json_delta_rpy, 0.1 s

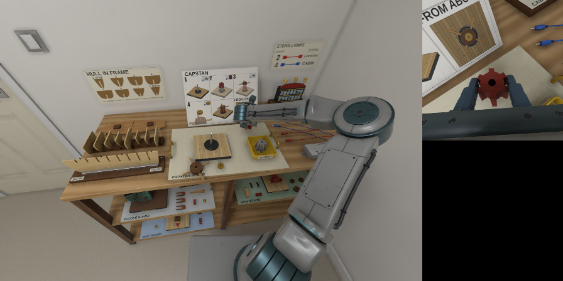R 676 -50 83, 66 -31 -69, -43 -90 0, 45. Camera 5 150 613, 71 -1 -71, -1 -100 0

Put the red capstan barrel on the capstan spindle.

{"arm": {"position": {"x": -8.6, "y": 13.4, "z": 15.8}, "rotation": {"roll": 0.0, "pitch": 0.0, "yaw": 3.5}, "grip": 0.27}}
